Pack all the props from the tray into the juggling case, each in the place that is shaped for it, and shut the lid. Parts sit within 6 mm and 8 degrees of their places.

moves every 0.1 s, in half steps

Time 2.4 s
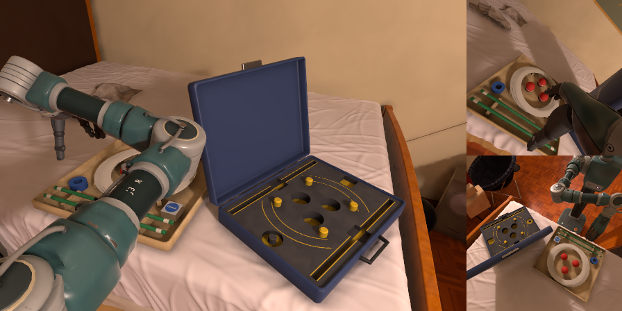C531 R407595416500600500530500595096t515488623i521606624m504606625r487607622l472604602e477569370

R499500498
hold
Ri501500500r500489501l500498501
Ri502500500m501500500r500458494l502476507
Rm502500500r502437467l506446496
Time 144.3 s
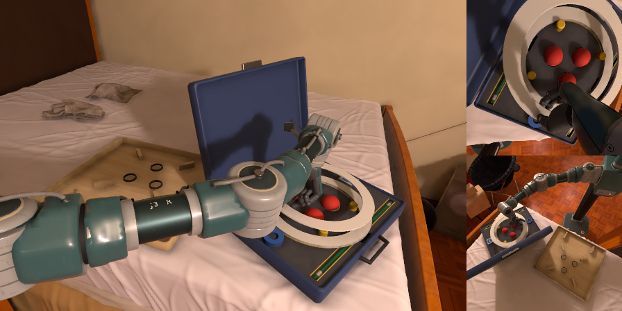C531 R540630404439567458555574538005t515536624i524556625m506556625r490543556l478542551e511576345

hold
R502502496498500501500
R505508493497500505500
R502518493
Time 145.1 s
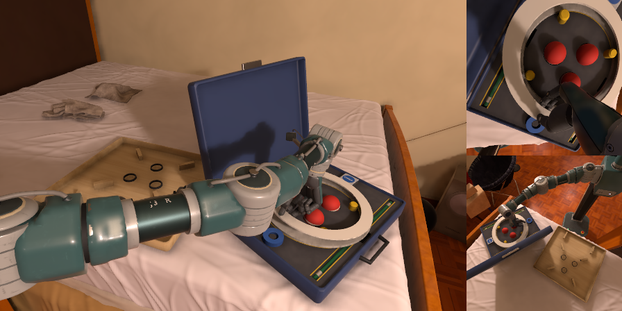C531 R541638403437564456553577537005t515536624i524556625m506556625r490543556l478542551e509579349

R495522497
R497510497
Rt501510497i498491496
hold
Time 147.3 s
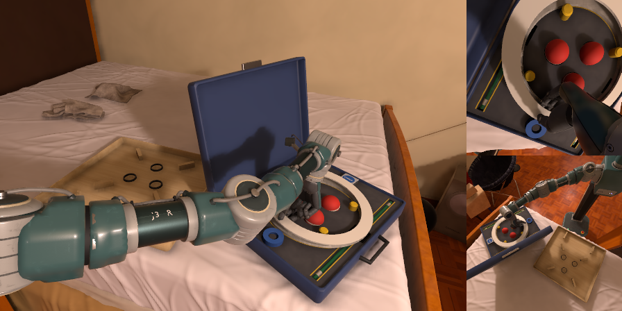C531 R541641403437564456553576537004t515536624i523555624m506556625r490543556l478542551e507587350

R496496498e492518515
Re489518517
R495498497500500500500e489520517
Re489514517
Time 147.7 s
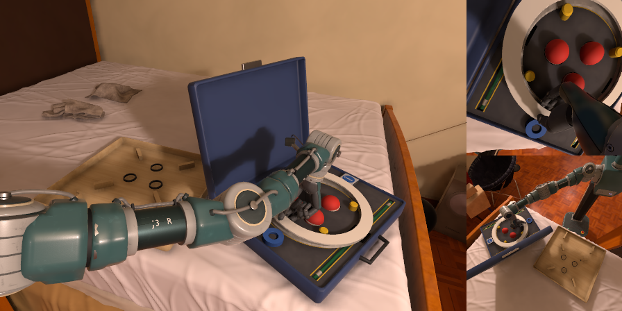C531 R541641403437564456553577536004t515536624i523555624m506556625r490543556l478542551e505591351

Re489514517
Re487512519
Re487512519
Re487510519
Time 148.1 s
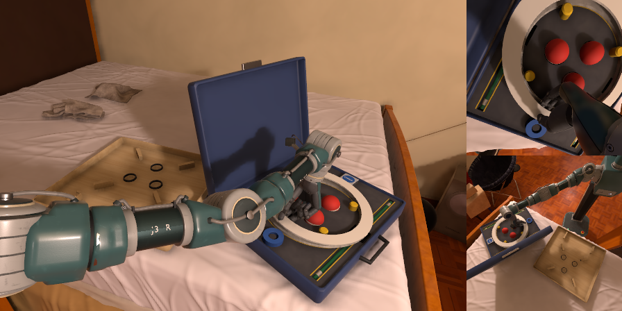C531 R541641403437564456553577536004t515536624i523555624m506556625r490543556l478542551e503595354

Re487508519
Re487506522
Re485504523
Re487502522
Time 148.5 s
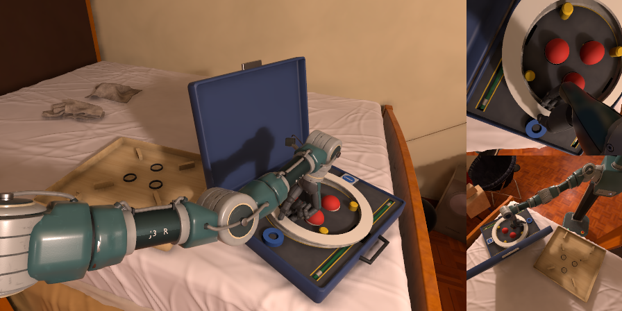C531 R541641403437564456553577536004t515536624i523555624m506556625r490543556l478542551e500597357

Re487500522
Re486500524
Re486498524
Re488496523
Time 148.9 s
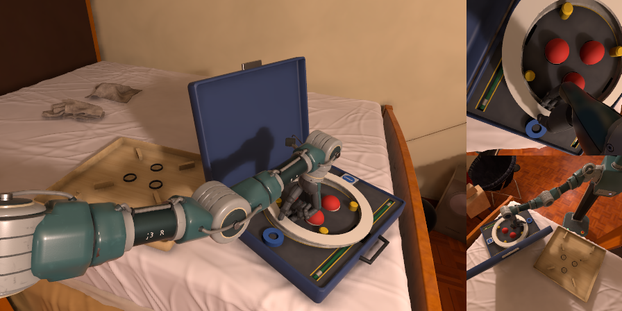C531 R541641403437564456553577536004t515536624i523555624m506556625r490543556l478542551e497598361

Re488492520
Re490492522
Re490488522
R497498500498500501500
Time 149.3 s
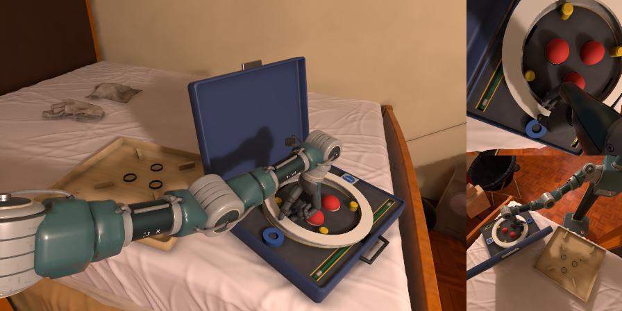C531 R541641403437564457553577536004t515536624i523555624m506556625r490543556l478542551e494598365

R497498503495500504500
R498498504494500505500
R494500499497500505500e539394488
R492498494498500504500e528414484
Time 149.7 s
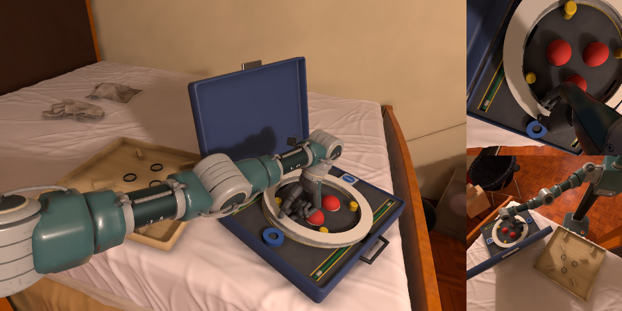C531 R541641404434560454549580534003t515537624i523555624m506556625r490543556l478542551e498583365

R489498491e519460489
Re507496496
hold
hold
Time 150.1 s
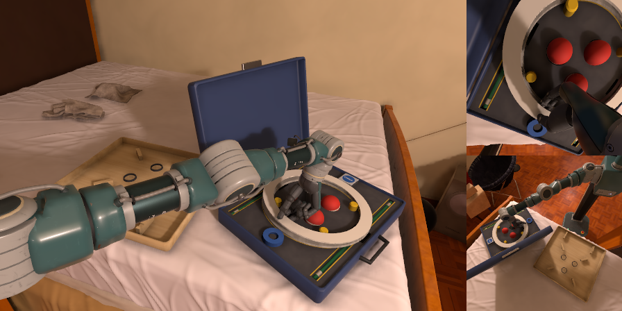C531 R541641404433559454548581533003t515537624i523555624m506555624r490543556l478542551e500577364

hold
R495498494
R496498495502500499500
R497496497503500497500e492534509
